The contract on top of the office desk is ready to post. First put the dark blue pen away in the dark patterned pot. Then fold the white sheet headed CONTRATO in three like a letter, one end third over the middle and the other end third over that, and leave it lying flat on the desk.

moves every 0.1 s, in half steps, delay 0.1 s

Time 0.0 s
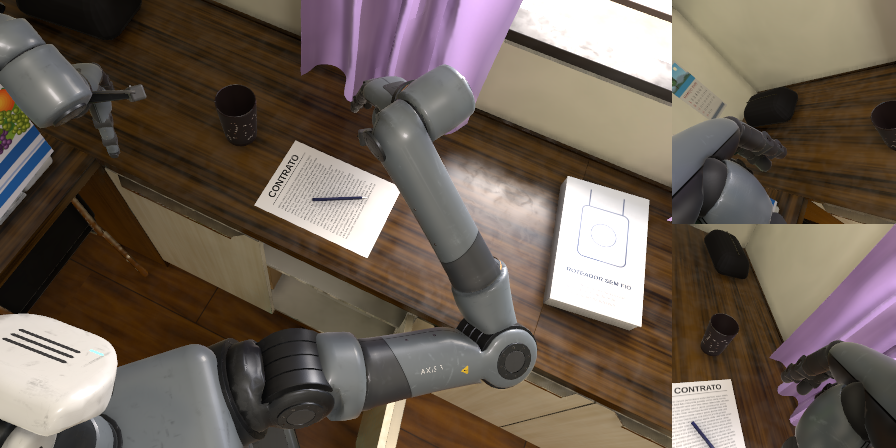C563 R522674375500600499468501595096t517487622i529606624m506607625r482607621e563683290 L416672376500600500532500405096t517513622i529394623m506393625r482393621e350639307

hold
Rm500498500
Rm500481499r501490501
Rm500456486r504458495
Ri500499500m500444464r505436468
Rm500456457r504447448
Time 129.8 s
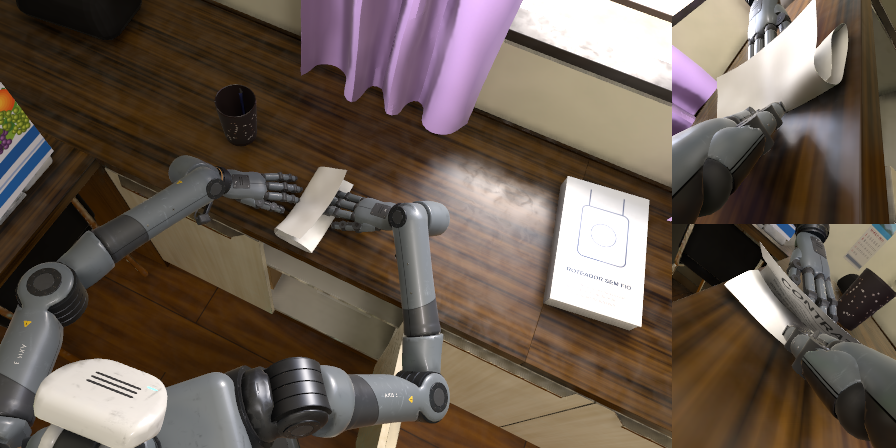C563 R527787384486599509413483547029t558603574i533643596m506653601r478645597e550756284 L464786400509599513402511483024t558397574i533362601m506350605r478356597e389720321

L478458474499518503500i500502502m500497497
L475464458501522502500i501493494m500494494
R499510498 L479480452500522500500i501491493m500494494e449482499
L493496454498522501500i501491492
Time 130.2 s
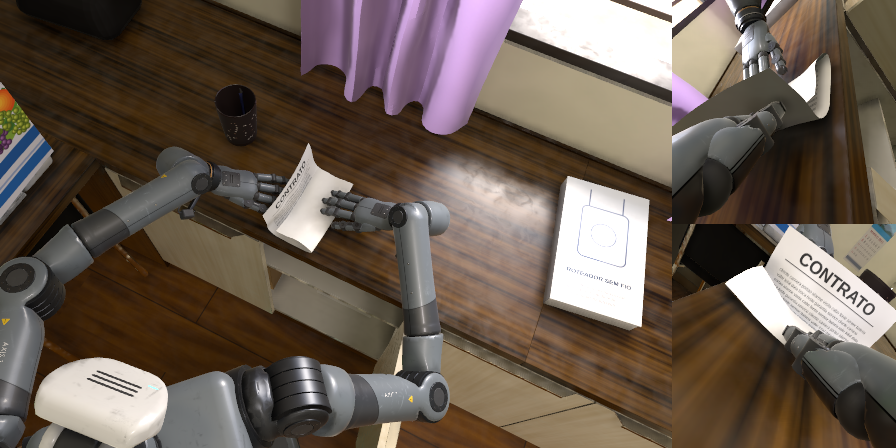C563 R527787384485599509413483547028t558603574i533643596m506653602r478645597e550756284 L458777393508599513400509498023t558397574i532365605m506349604r478356597e376714321

L508514468498514501500i501494494
L516530480498506501500
L517536488i500498497
L514532493
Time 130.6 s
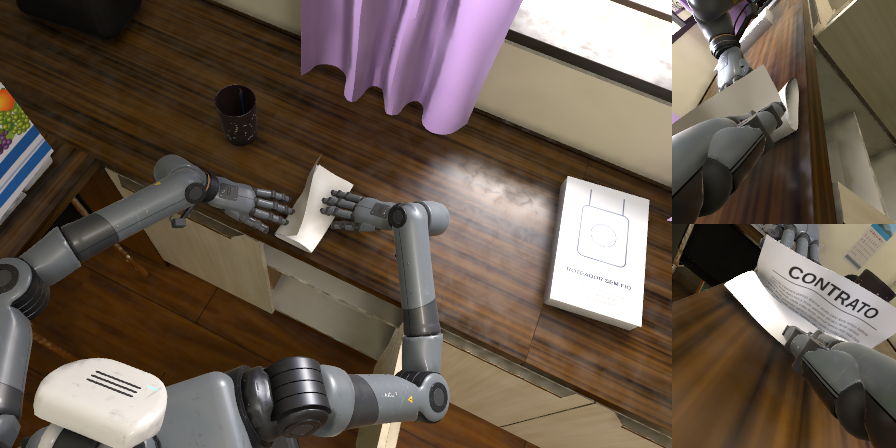C563 R527787384485598509414483547028t558603574i533643596m506652602r478645597e550756284 L460781386509599511401508507028t558397574i533358597m506347602r478356597e376716320

Rm500489510 L508520497
L503504501
Rm500490510 L498484505500496500500m500501501
R504512501 L499464509500492500500
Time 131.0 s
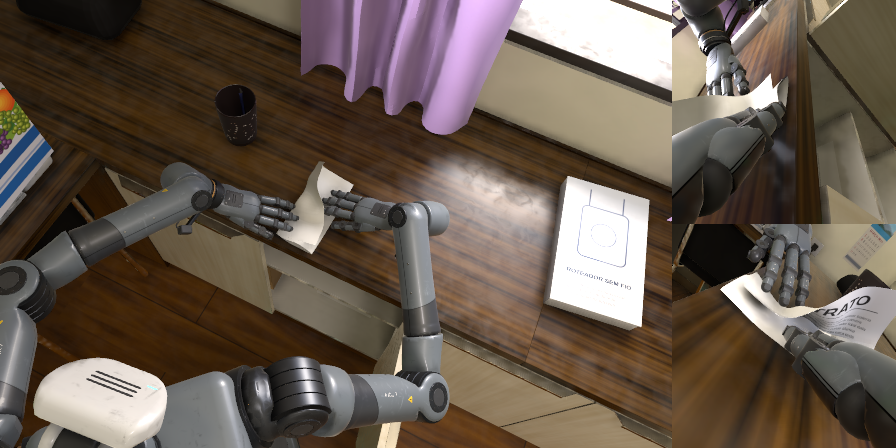C563 R527787384485598509414483547028t558603574i533643596m506652602r478645597e550756284 L461784385509599511401509507029t558397574i533357596m506346601r478356597e376718320

R511512513 L506456517499484496500m500501500
R512510523 L517460524500478494500e504470505
R508500518 L525470529501474496500
R504492507497500497500 L528480526499476498500m500499499
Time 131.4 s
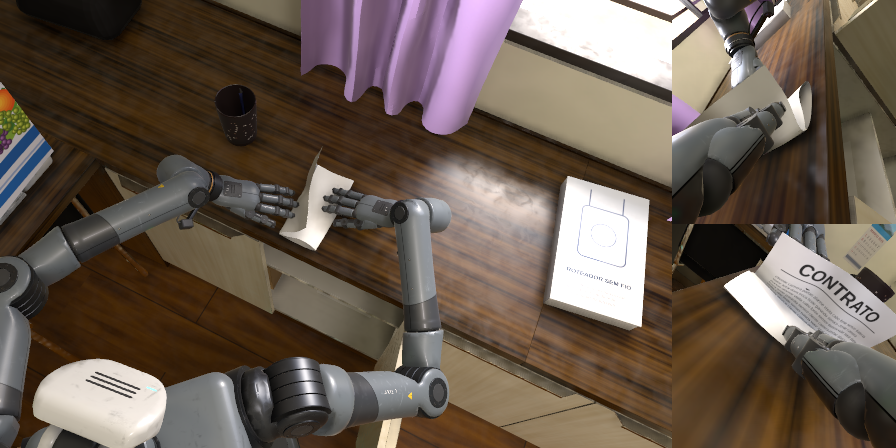C563 R528787387485599509413483547028t558603574i533643596m506653602r478645597e550755288 L463774389511599513401512493028t558397574i533357596m506348602r478356597e376711321

R504488501501500502500 L520488514499486498500m500499500
R508488497503502508500m500493506
R513488494503502509500m500498502
R520488489504500511500m500505495
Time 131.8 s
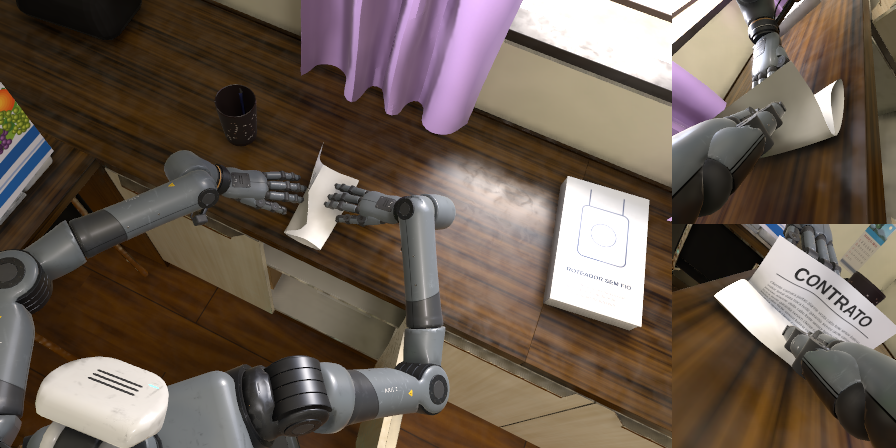C563 R529784387482598510414479547024t558603574i533643596m506644611r478645597e550755287 L466772392510599513402512484028t558397574i533357596m506347601r478356597e378709321

R530492483503500508500m500508492
R543494477501500504500m500508492
R555490468499500498500
R563484461498500494500
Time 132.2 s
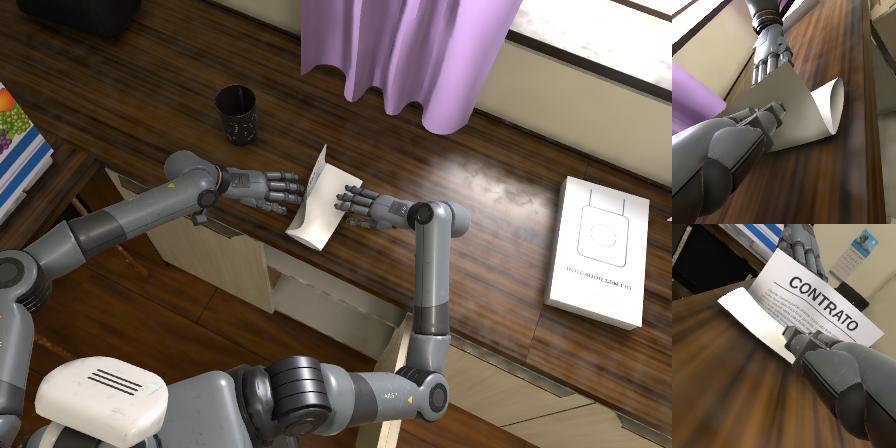C563 R537782383477596513415473546028t558603574i533643596m506652603r478645597e551755283 L466772392510599513402512484028t558397574i533357596m506347602r478356597e378709321

R562474458495500491500e521472476
R552472461495500491500
R528482478
R508496493
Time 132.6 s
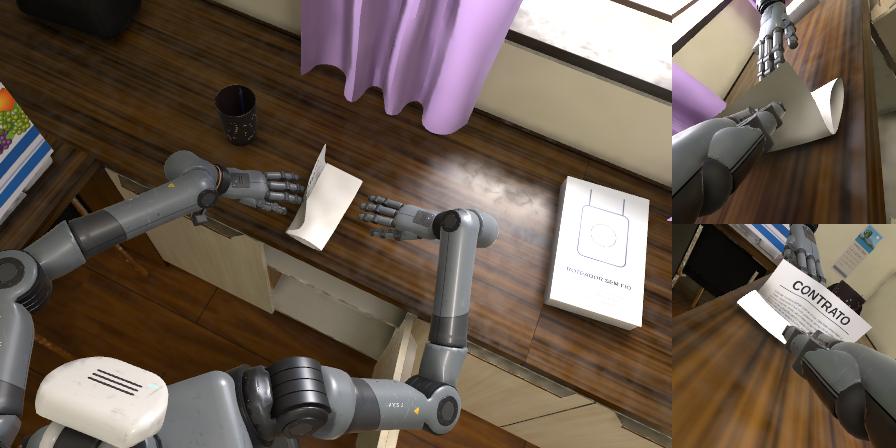C563 R549777374482598510414479547028t558603574i533643596m506653602r478645597e554751278 L466772392510599513402512484028t558397574i533357596m506347602r478356597e378709321

hold
hold
hold
hold
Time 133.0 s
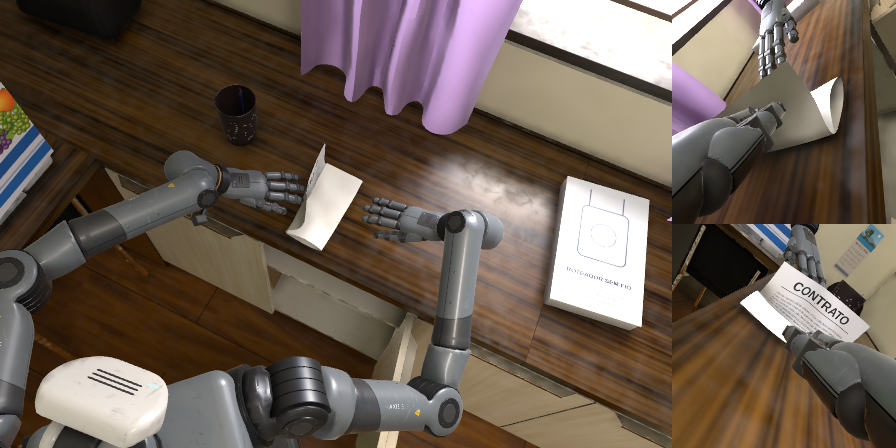C563 R550777374482598510414480547028t558603574i533643596m506653602r478645597e554750279 L466772392510599513402512484028t558397574i533357596m506347602r478356597e378709321

R497498499 L497500499
L497498499501498502500
hold
L500498500500500500500
hold
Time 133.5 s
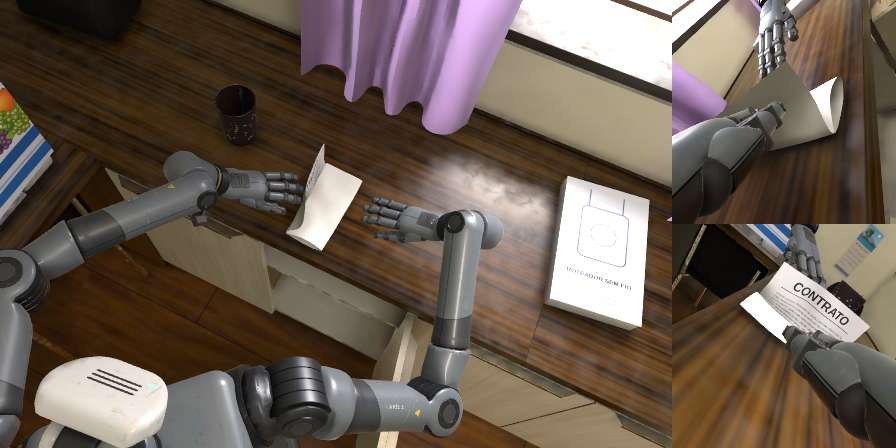C563 R549777374482598510414480547028t558603574i533643596m506653602r478645597e554750278 L466772392509599514402512483028t558397574i533357596m506347602r478356597e378708321

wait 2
L499500498
hold
L500500500
hold
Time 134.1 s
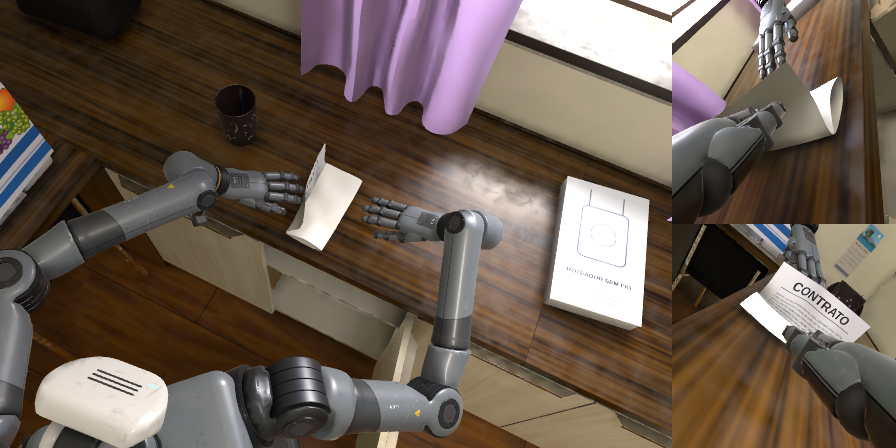C563 R549777374482598510414480547028t558603574i533643596m506653602r478645597e554750278 L466772392510599513402512483028t558397574i533357596m506347602r478356597e378709321

hold
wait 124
R479494524487500505500
R456488549474498509500
R446490565470498510500
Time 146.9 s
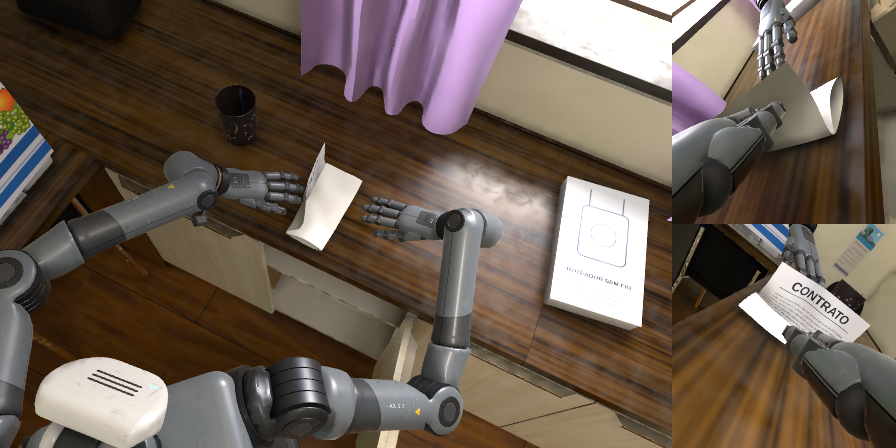C563 R547776375480598506414480548028t558603574i533643596m506653602r478645597e554750281 L466772392510599513402512484028t558397574i533357596m506347602r478356597e378709321

R441494569470500510500
R440498565470500510500
R442504558472500510500 L498502501
R447514542479498507500 L482514517501492496500
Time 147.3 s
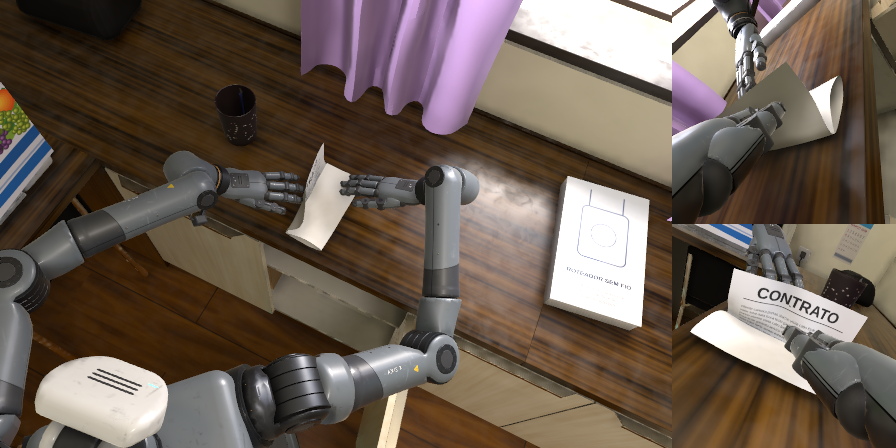C563 R535775389473595483415485551028t558603574i533643596m506653602r478645597e553745303 L466772392510599513402512483028t558397574i533357596m506347602r478356597e378709321

R454522526487498505500 L467528533504486492500
R470528512492500503500 L462546538505488490500
R487530505 L468556536504492488500
R496530501 L481556530503494490500
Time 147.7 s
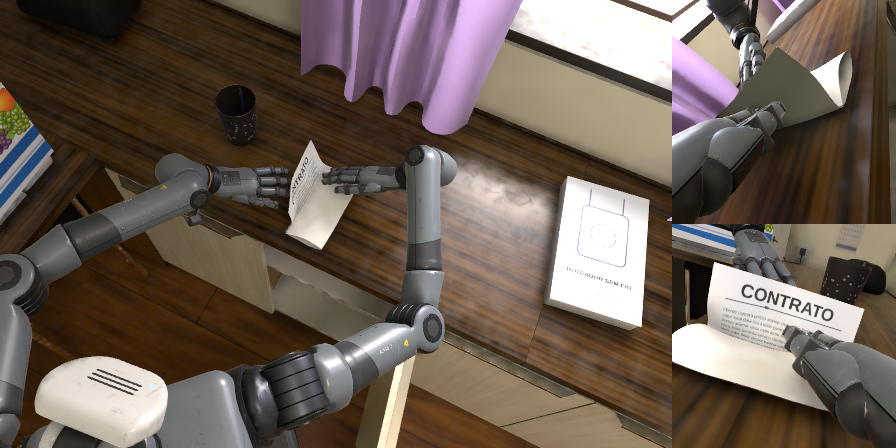C563 R525780396469590470415488552028t558603574i533643596m506653602r478645597e547745313 L460780399515598516405518476028t558397574i533357596m506347602r478356597e376718320

R497526499502502499500 L494548519502498495500e522536497
R489516491500516500500 L499526509
R480510484499530498500r500497503 L499508503
R475508483501536496500r501495505 L500500500
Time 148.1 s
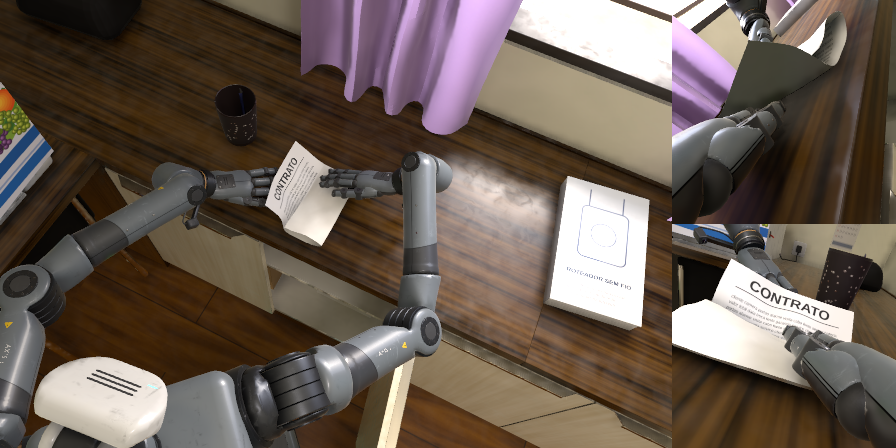C563 R524783395467591474418486556028t558603574i533643596m506653602r478648593e547747310 L458788402518597518406522475028t558397574i533357596m506347602r478356597e379723320

R474510486502534493500e520512430
R479512488508528487500r501494507
R487514492515520482500r501493508
R495518498517512477500
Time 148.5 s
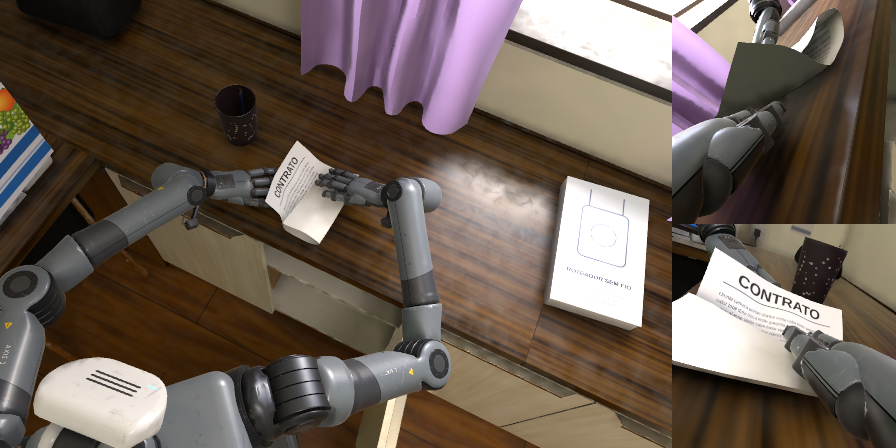C563 R518784393467593487433486573028t558603574i533643596m506653602r478648592e551751296 L458788402518597518406522475028t558397574i533357596m506347602r478356597e379723320

R502518499519504475500r501493509
R504520499522502478500m500499500r501493509
R503520501519502483500m500498501r501493508
R503514501509500490500m500498502r501493508
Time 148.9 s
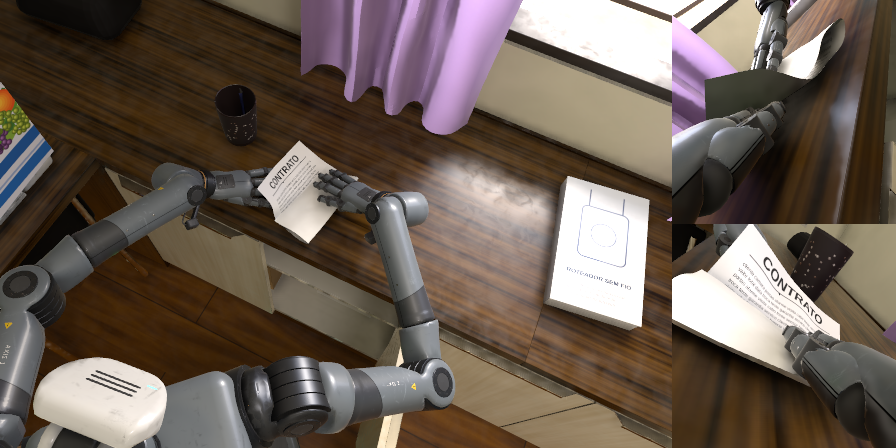C563 R518787394483598508434482573029t558603574i533643596m506655599r478645596e552753286 L458788402518597518406522475028t558397574i533357596m506347602r478356597e379723320

R502510499501500496500m500497503r501493507
Rm500497504
hold
Rm500497504
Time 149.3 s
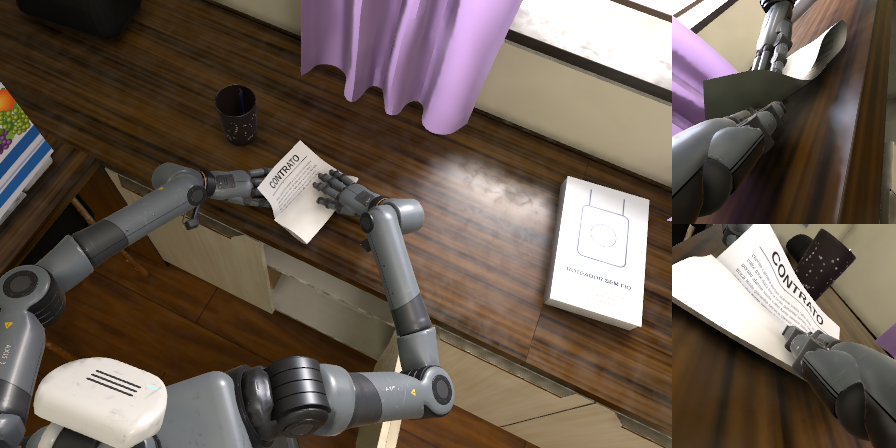C563 R518788395485598513434481572029t558603574i533643596m506654600r478644597e551753285 L458788402518597518406522475028t558397574i533357596m506347602r478356597e379723320

hold
Rm500497504 L501502502
hold
L503502501
Rm500496504r501495505
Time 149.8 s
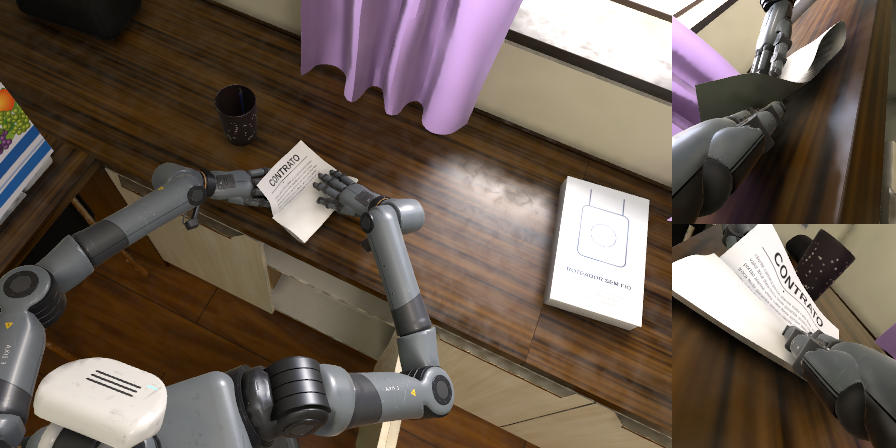C563 R518788395485598513434480572029t558603574i533643596m506654600r478643598e551753285 L458788402518597518406522475028t558397574i533357596m506347602r478356597e379723320

Rm500496505
Rr501496505
Rr501496504
hold
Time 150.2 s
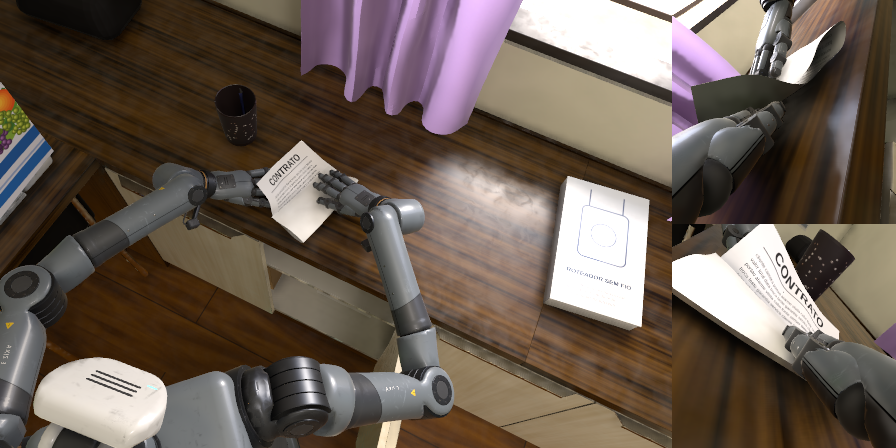C563 R518788394485598513434480572029t558603574i533643596m506654601r478643598e551753285 L458788402518597518406522475028t558397574i533357596m506347602r478356597e379723320

Rm500495505
R501508497r500497504
hold
Rr500497503
Rm500495505
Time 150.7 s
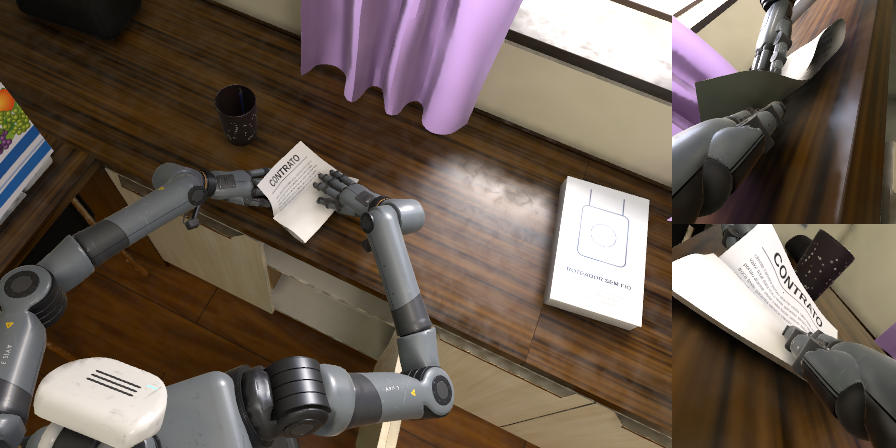C563 R518787394485598513434480573029t558603574i533643596m506653601r478643598e551753285 L458788402518597518406522475028t558397574i533357596m506347602r478356597e379723320

Rr500497502
hold
Rm500495506r500498503 L498502513500494500500
Rr500498503 L495504534500484500500
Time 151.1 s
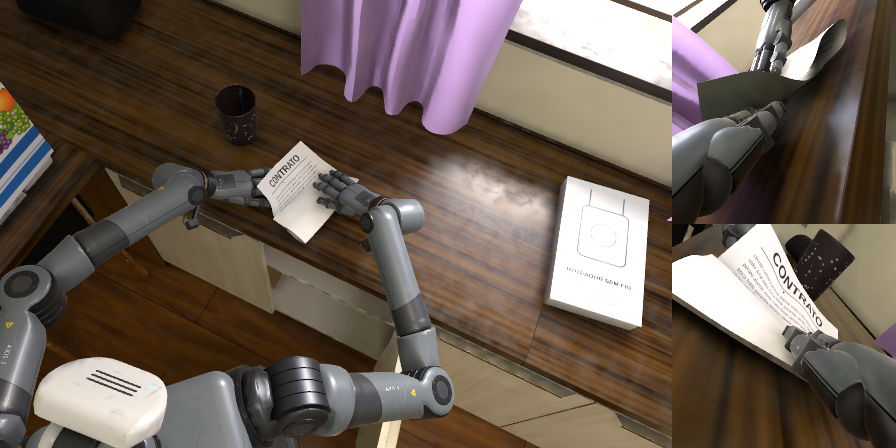C563 R518788394485598513434481573029t558603574i533643596m506653600r478643598e551753285 L458788402518597518406522475028t558397574i533357596m506347602r478356597e379723320

L497504547500478500500
Rm500494506r500498502 L507504551499474498500
Rm500494506 L517500543500476500500
L524496534500482500500
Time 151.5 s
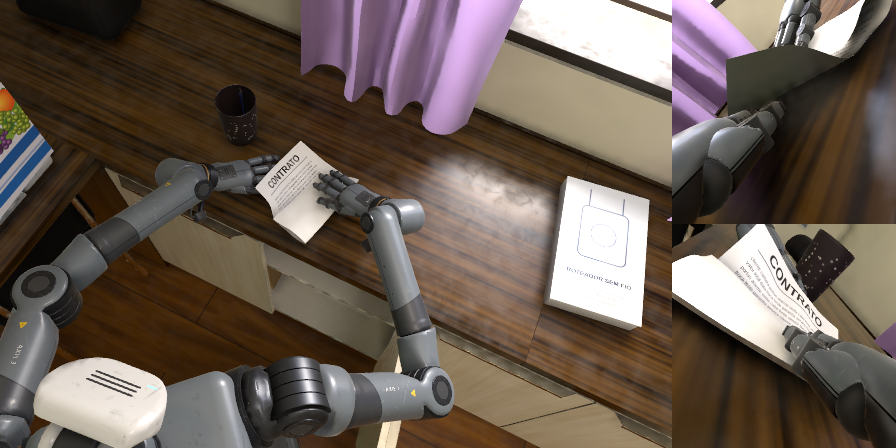C563 R518787394485598513434481573029t558603574i533643596m506653601r478643598e552753285 L458788411515597520411522461028t558397574i533357596m506347602r478356597e387723320

Rr500499501 L526490521502490499500
Rm500494507 L523482505504496499500
L521476493
L526474483e476470510
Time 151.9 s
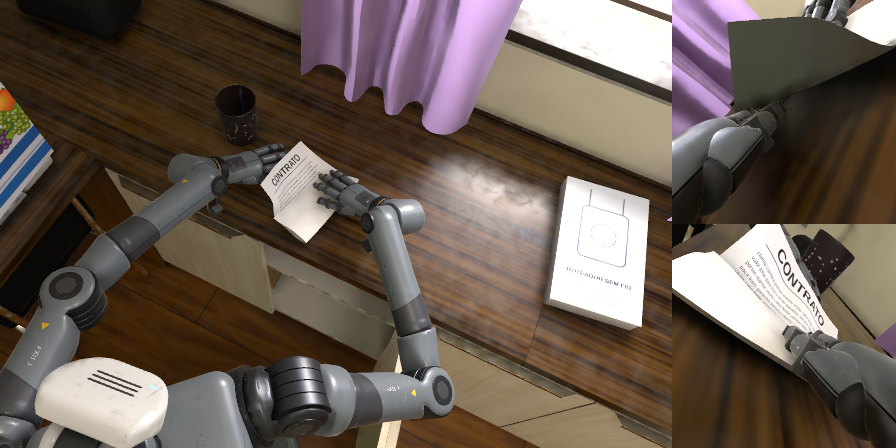C563 R518788394485598513434480573029t558603574i533643596m506654600r478644598e552753285 L464785416514596523415523453028t558397574i533357596m506347602r478356597e395721320

L532480476e484464508
Ri500500501m500493507 L535486473498500501500e496466508
L535494473497500503500
Rr501500500 L533502474497500503500
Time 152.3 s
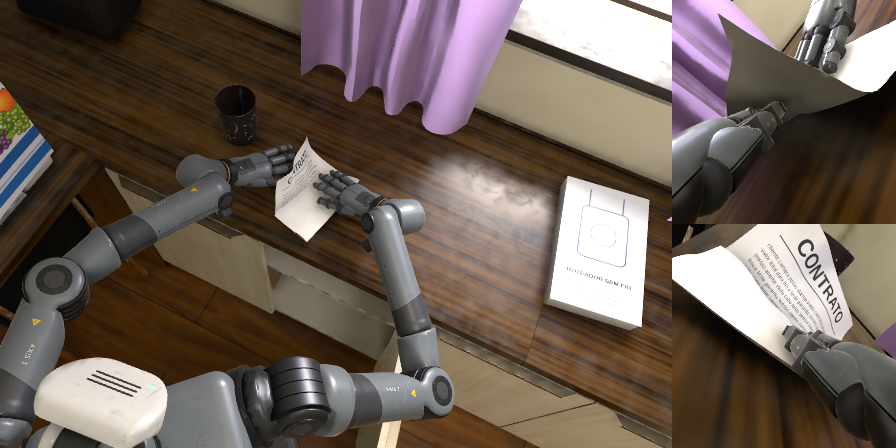C563 R518787394484598513434480573029t558603574i533644596m506653601r478643598e551753285 L470781410513597522415523453028t558397574i533357596m506347602r478356597e393713321

Ri500499501r500501499 L523504481497502503500
L510504492
Rm500494507r500501499 L502502499500500500500
R500510500
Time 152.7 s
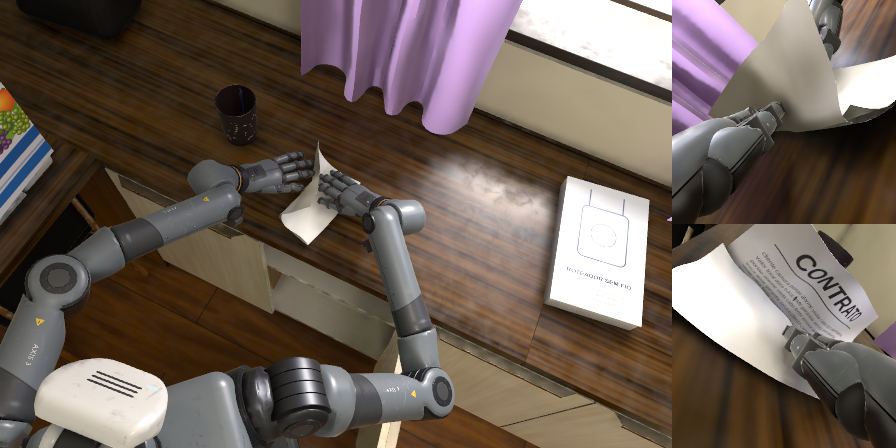C563 R518787394484598513434480573028t558603574i533643596m506653601r478644598e551753284 L474781407512597521414520453028t558397574i533357596m506347602r478356597e394712321

Ri500499501 Li500500501
hold
hold
Li500500499
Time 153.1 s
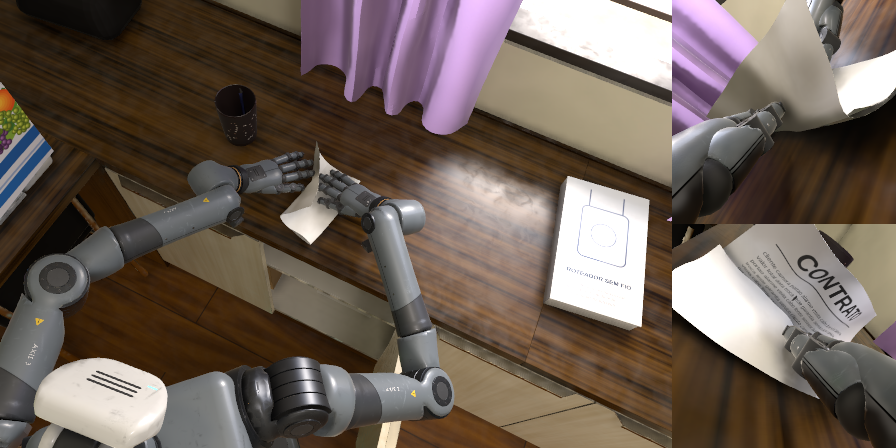C563 R518787394484598513434480573029t558603574i533643596m506653601r478644597e551753285 L474781407512597521414521453028t558397574i533357597m506347602r478356597e394712321

Ri500499501 Li500499498
R503510497494492496500m500493507 L485506505500504500500i500498497
R507510496494480496500 L459510510501510497500i500499498
R507510496494470496500 L444516515501514497500i500498497
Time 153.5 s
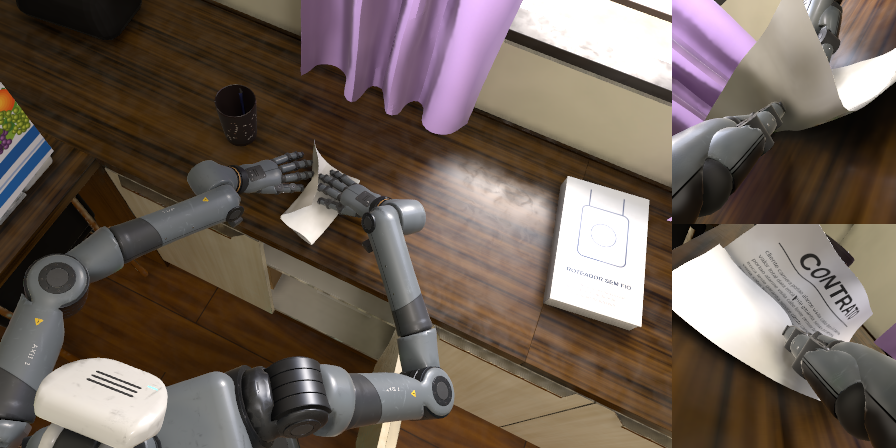C563 R519788394484598513433480571029t558603574i533642597m506654601r478644597e552753285 L473782407512597521414521454028t558397574i533358598m506347602r478356597e393713321

R507508496494468496500 L444524515502516499500i500499498
R509508495494468496500i500500499m500492509 L458526512500516500500
R509508495494468496500 L475524508500514500500
R505508496497474497500 L497520499500510500500
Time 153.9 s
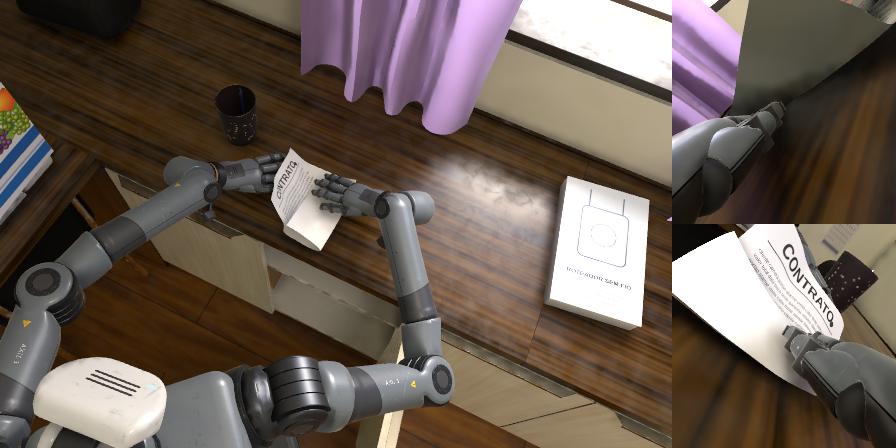C563 R520788394483598509419481555029t558603574i533642597m506654600r478644597e552751291 L462786410516597520409522464027t558397574i533360600m506347602r478356597e389722320

Ri500501500m500491510 L517510494
Ri500500501 L529500492
Ri500500501m500491509 L531494491
Rm500491509 L528492490
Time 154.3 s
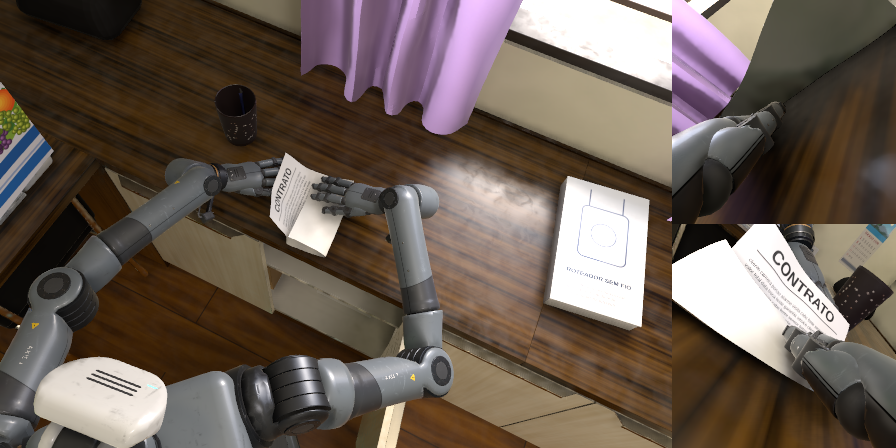C563 R521788393481598507414480546029t558603574i533643596m506654601r478644597e552751294 L465788408517597520408523468027t558397574i533360600m506347602r478356597e393724319

L525488492
L521484495
Rm500491509 L521484495500502500500
L515490495
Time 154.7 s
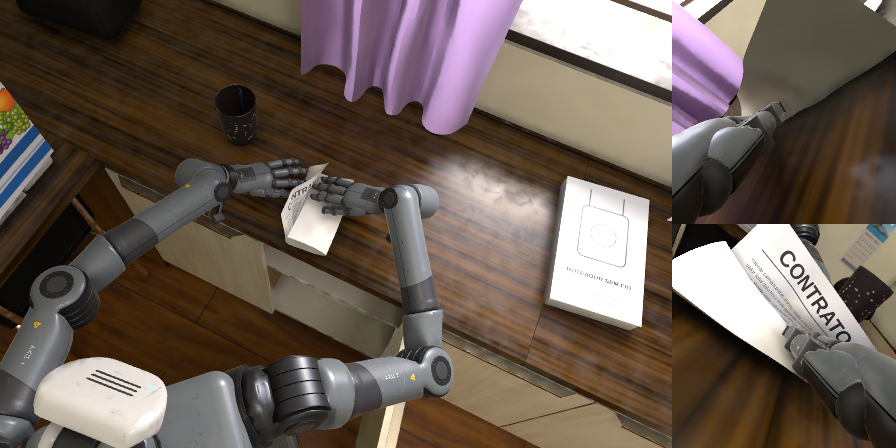C563 R521788393481598507414480546029t558603574i533643597m506653601r478644597e552751294 L470786407517597520408522468027t558397574i533360600m506347602r478356597e394722320

Rm500490509
hold
Rm500490510
hold
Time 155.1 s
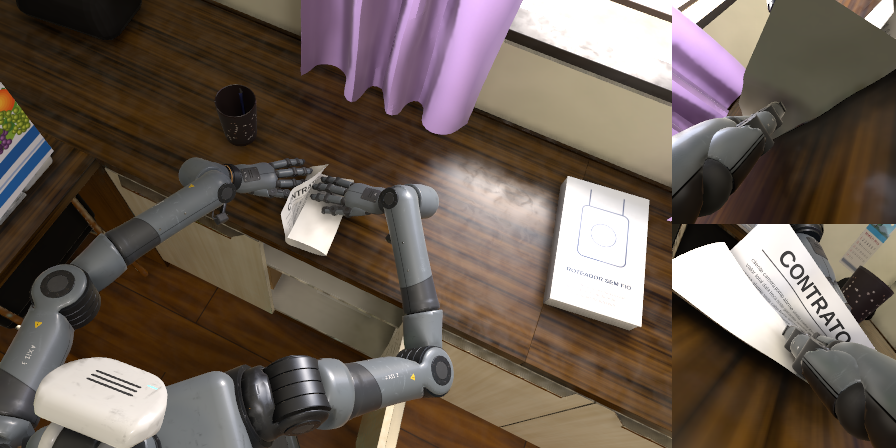C563 R520788393481598507413480546028t558603574i533643597m506653601r478644597e552751294 L472784406517597520408522469027t558397574i533360600m506347602r478356597e394722320

hold
hold
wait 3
L494490477492506509500
L486482452486514515500
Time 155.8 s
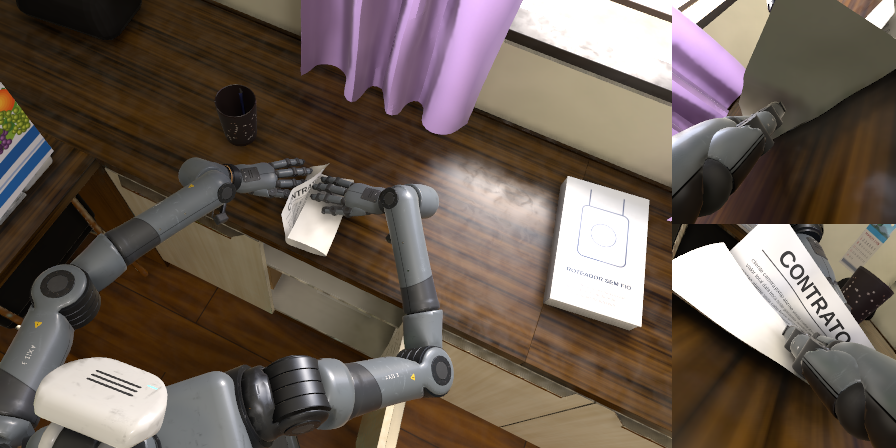C563 R521788394481598507413480546028t558603574i533643597m506653601r478644597e552751294 L471784404515597517407519470027t558397574i533360600m506347602r478356597e392720320

L479484446488520515500e460466507
Rm500491510 L477492453490524514500
L478504461494528508500
Rm500491510 L479514465497528503500
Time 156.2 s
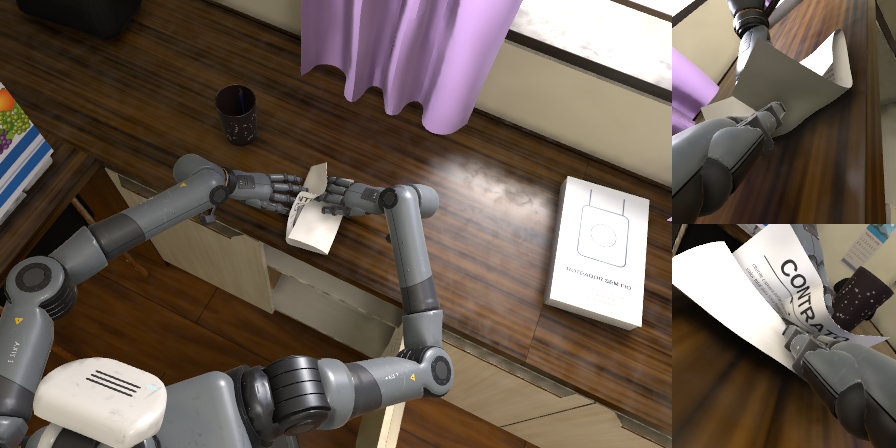C563 R521788393481598507413480545028t558603574i533643597m506653601r478644597e552751294 L466782394508599509401509485027t558397574i533359599m506347601r478356597e385716321

R502508499 L479514458498526501500i500497496
L476508455500520500500
L475504452500514500500i500497497
L477502451498510501500
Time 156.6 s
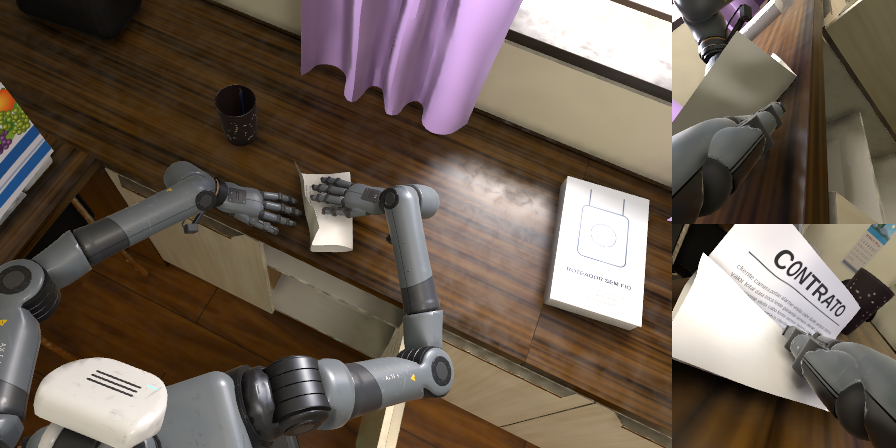C563 R521787393481598507413480545028t558603574i533643597m506653602r478644597e552751294 L461784384509599508400509501027t558397574i533359599m506347601r478356597e375718320

Rm500492508 L487500468498506501500i500498497
Li500498497
Rm500491509 Li500499499
Rm500492508 Li500501500
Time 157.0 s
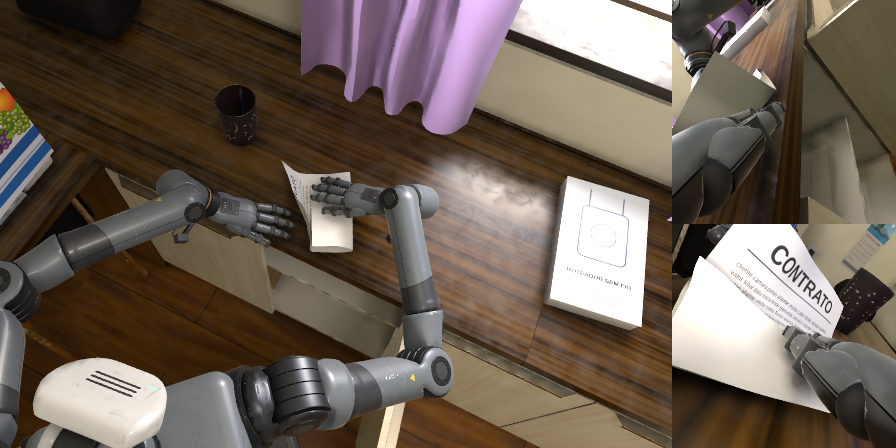C563 R520787393481598507413480545028t558603574i533643597m506653602r478644597e552751294 L459784379509599507400509503029t558397574i533356595m506347601r478356597e371717319

Li500501501
hold
hold
hold
hold
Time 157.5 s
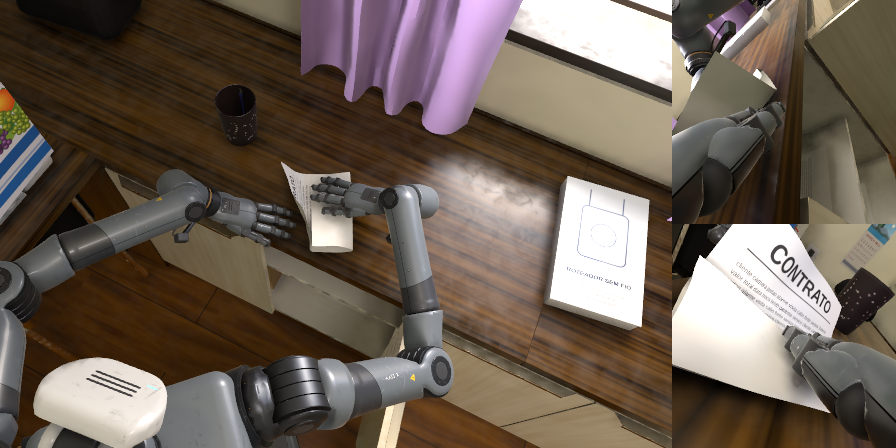C563 R520787393481598507413480545028t558603574i533643597m506653602r478644597e551751294 L459784379509599507400509503028t558397574i533357596m506347601r478356597e371717319

hold
hold
L482462508505486502500e472458497
L468426517510474505500e454420495
L481422524511476507500e477424495
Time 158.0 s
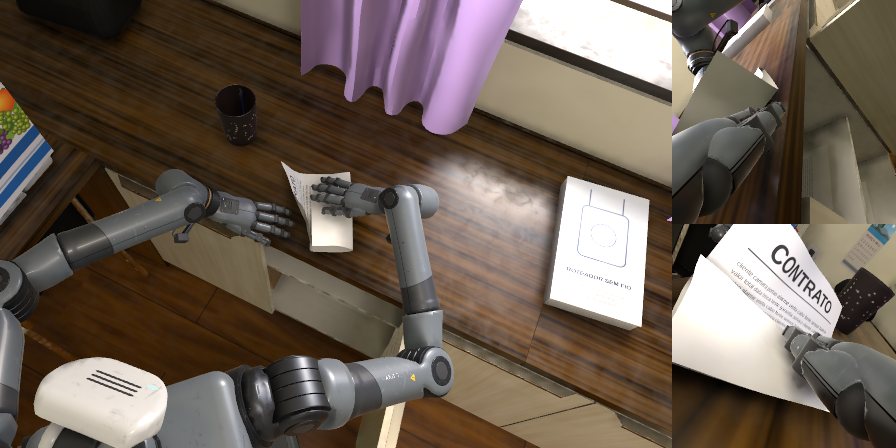C563 R521788393481598507413480545028t558603574i533643597m506653601r478644597e552751294 L457778381507599510400507496028t558397574i533357596m506347602r478356597e366708319

L503440528507480508500e511444502
Rm500492508 L515450531505482509500e530448507
L520452533504482511500e541456507
L540452548505478515500e573462511
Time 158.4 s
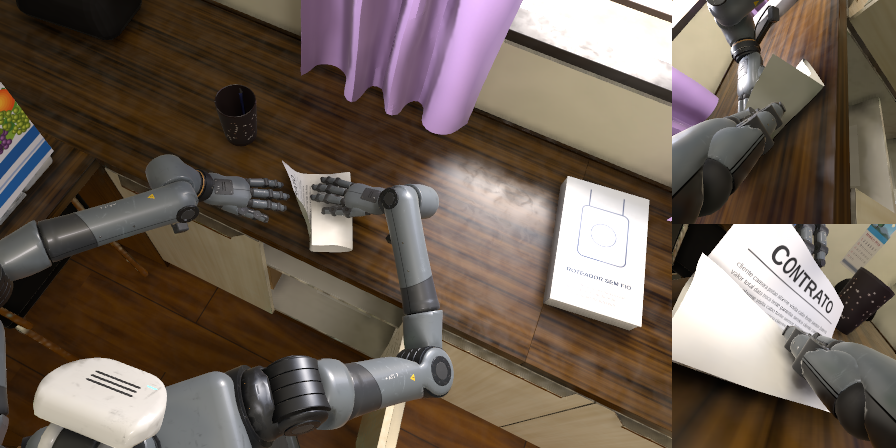C563 R521788393481598507413480545028t558603574i533643597m506653601r478644597e552751294 L457764387498599516402502481028t558397574i533357596m506347602r478356597e371697319

L563462559503474516500e612472512
L575494559502476512500
L570530550501480504500
Rm500492508 L536556532
